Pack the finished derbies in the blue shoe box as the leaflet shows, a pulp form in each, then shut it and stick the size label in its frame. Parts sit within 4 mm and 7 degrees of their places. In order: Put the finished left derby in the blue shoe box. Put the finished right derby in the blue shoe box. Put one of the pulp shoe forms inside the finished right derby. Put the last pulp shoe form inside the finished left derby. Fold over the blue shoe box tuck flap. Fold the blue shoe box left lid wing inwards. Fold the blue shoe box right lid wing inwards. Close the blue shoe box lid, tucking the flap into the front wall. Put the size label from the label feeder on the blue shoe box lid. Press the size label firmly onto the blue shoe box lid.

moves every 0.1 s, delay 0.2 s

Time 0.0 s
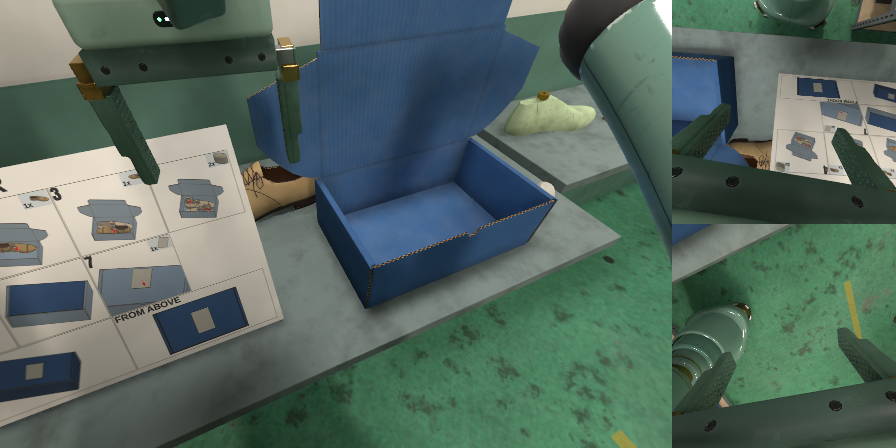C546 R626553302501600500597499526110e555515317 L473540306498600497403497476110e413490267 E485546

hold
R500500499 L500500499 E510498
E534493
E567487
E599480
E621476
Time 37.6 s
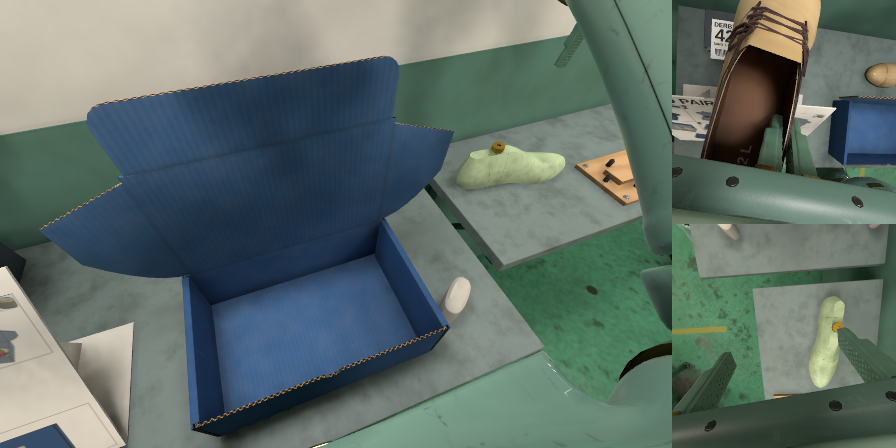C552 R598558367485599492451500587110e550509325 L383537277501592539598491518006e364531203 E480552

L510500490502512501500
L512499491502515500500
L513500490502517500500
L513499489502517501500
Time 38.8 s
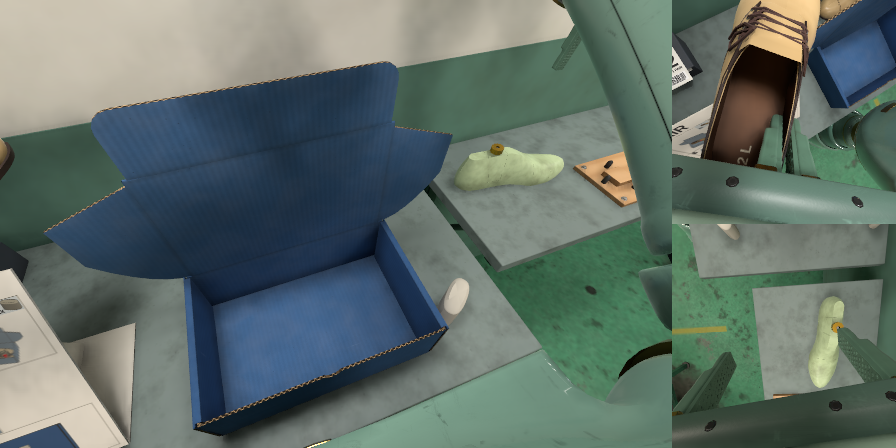C552 R598560368485599492451500587110e550511325 L395542266525591534590491457006e366533191 E480552

L520501495502514500500e506477488
L524501500501512501500e506473495
Re500503499 L530502503501512501500e505462500
L538505507500514501500e509462507
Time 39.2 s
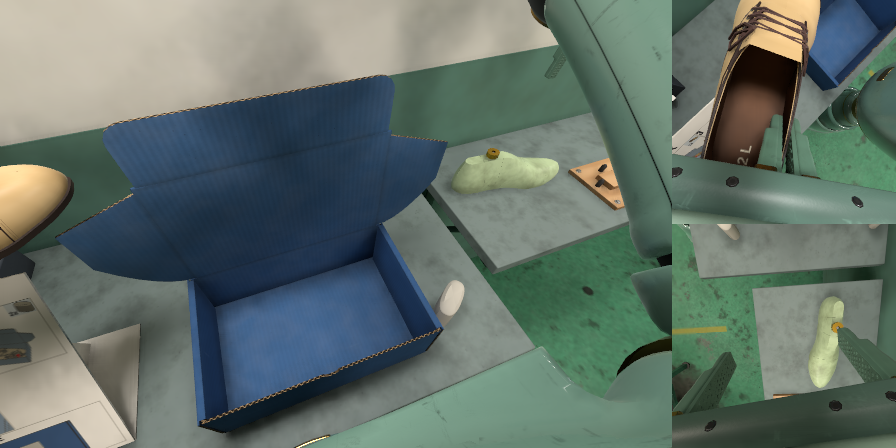C552 R597565369485599492451500587110e549515327 L401548264533590528577492437006e368532187 E480552

L548505510500517501500e508461520
Re501496498 L556500513500518501500e504465534
L554502511500516500500e499479541
L545505510501512499500e497489541
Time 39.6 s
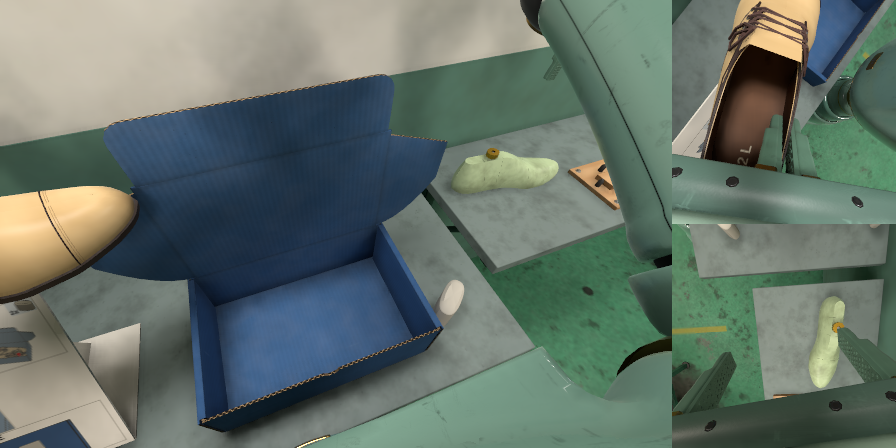C552 R597563368485599492451500587110e549515327 L414549265535591521565492424006e370516189 E480552

L539510511501509500500e500490543
L537515515500507500500e502492547
L536518518499505500500e504496550
L536519518499504501500e507500552
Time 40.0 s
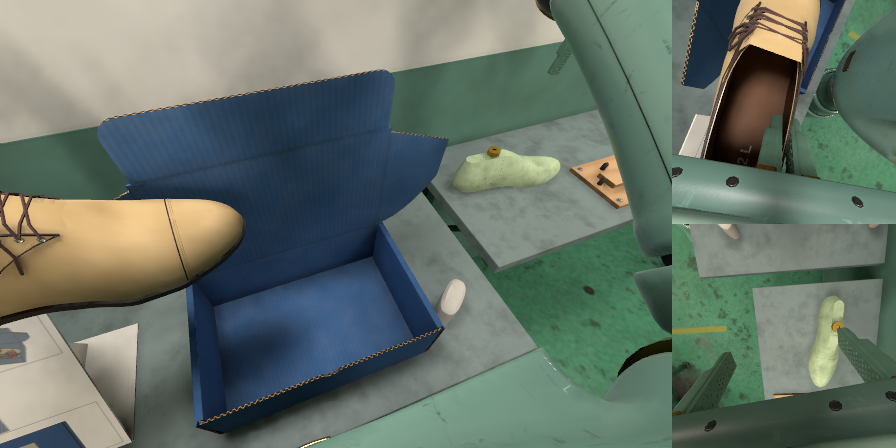C552 R597562368485599492451500587110e549513326 L434551269536593512548492413006e370506207 E480552

L536519517500504501500
L535519518500504500500
L532520519500503501500
L529524519500502502500
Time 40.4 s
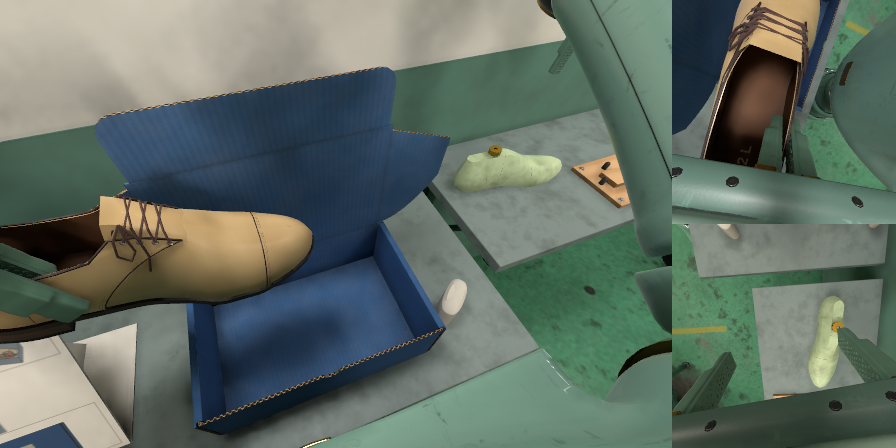C552 R597562368485599492451500587110e549512325 L449559276534594506542491410006e374503229 E480552

L525525519500502501500
L520524516500501501500e515513535
L516521513500501501500e505535534
L511516511e496551527
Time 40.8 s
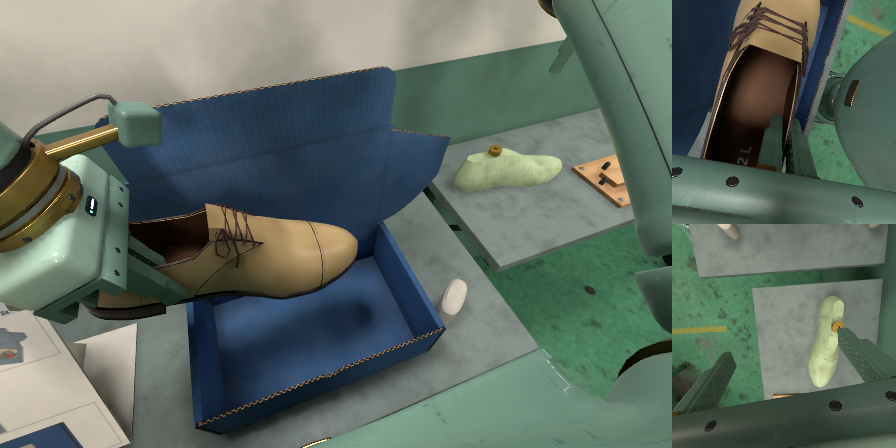C552 R597562368485599492451500587110e549512325 L462570284531595503538490408006e384501248 E480552

L505508507
hold
L500497500
hold
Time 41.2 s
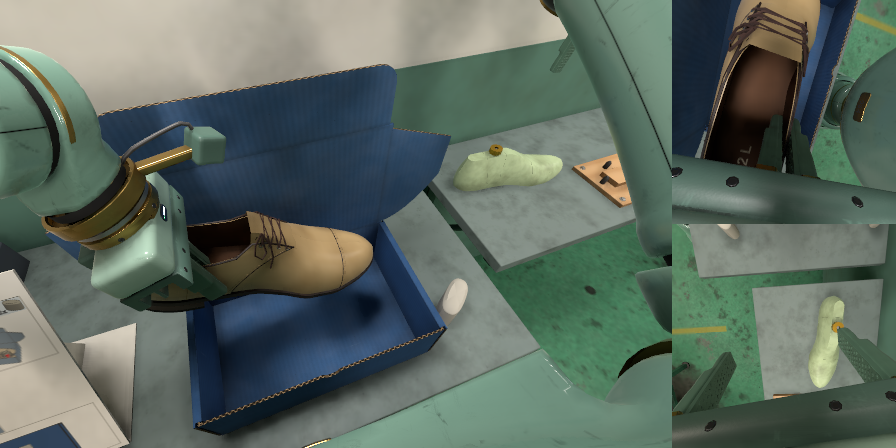C552 R598561368485599492451500587110e549512325 L467577288529596501537490408006e386514259 E480552

L500498500501500498500
hold
hold
E505504
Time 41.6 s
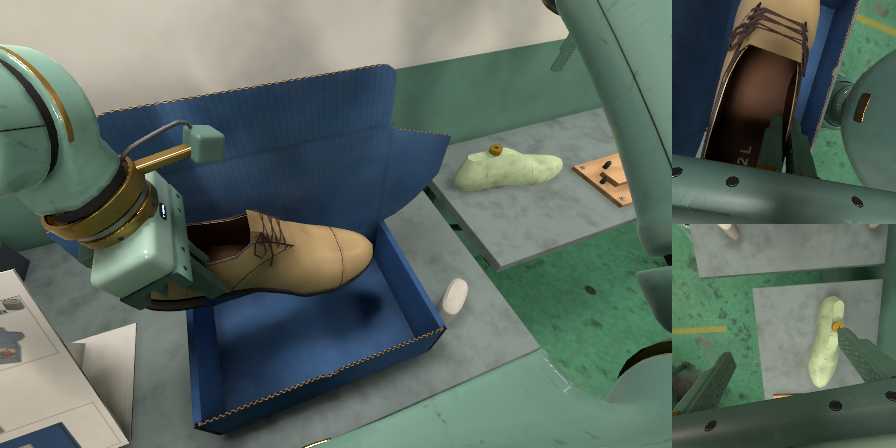C552 R598561368485599492451500587110e549512325 L467577288530595502537490408006e385515259 E480552

E519513
E534523
E536524
hold
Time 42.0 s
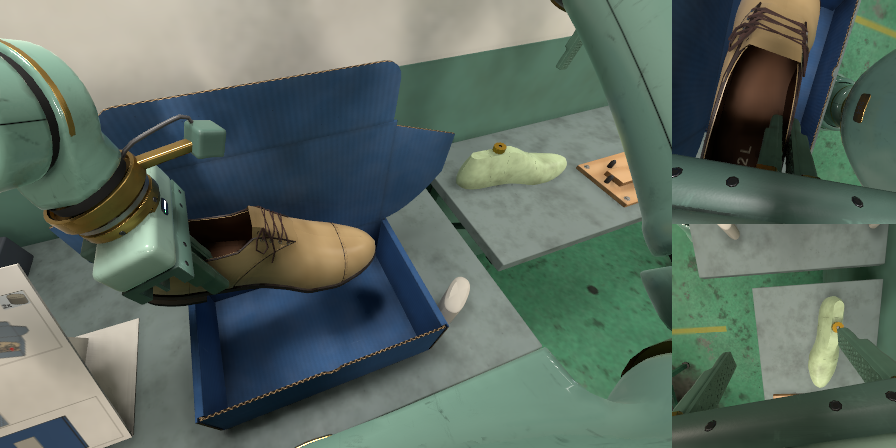C553 R600560366485599492453500588110e551511324 L468576289530595501535490407006e386514262 E481552

hold
hold
hold
hold
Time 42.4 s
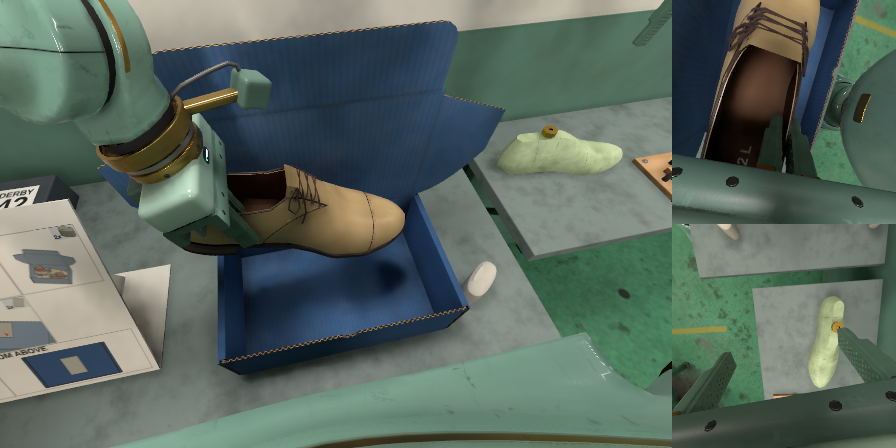C557 R616559354484599494464500593110e562510319 L475575294530595497523490403006e390513277 E488557

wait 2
L499499499
L498499499 B500498499
L495498498501499499500 B500496498
L493498497 B500494497
L491498497 B501492496
